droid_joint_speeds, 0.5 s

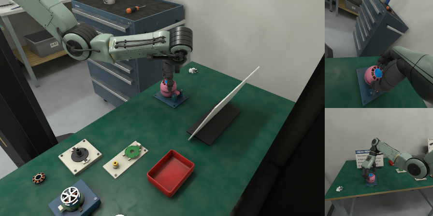R joints 4 36 66 38 -110 -96, 644 70 79, 0 1 -100, -21 98 1, 55, tips 20 17 149, 31 91 150, 8 91 149, -13 52 68. Torso joints 663. Base. Camera 711 -661 569, -9 75 -66, 99 13 1

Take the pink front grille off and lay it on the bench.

[-0.05, -0.18, 0.51, 0.00, 0.21, 0.82, 0.65, 0.000, 0.000, 0.000, 0.000, 0.000, 0.000, 0.000, 0.000, 0.000, 0.000, 0.000, 0.000, 0.000, 0.000, 0.000, 0.000]
